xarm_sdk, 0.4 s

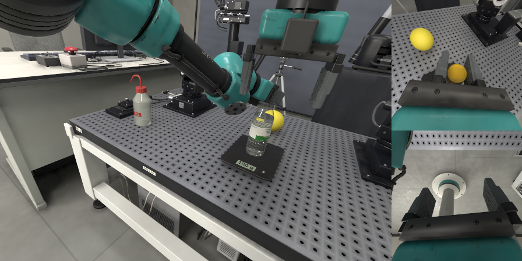R 618 -238 844, 0 0 -100, 0 -100 0, 94. L 906 -243 763, 66 -67 -35, -71 -70 1, 31. Camera 307 -220 914, 83 31 -47, 39 -92 8
right.set_servo_cartesian([617.6, -238.0, 844.3, -180.0, 0.0, 0.0])
right.set_gripper_position(850)
left.set_servo_cartesian([906.0, -242.8, 762.8, 178.8, -69.6, -44.1])
left.set_gripper_position(277)

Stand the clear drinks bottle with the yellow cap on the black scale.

left.set_gripper_position(380)
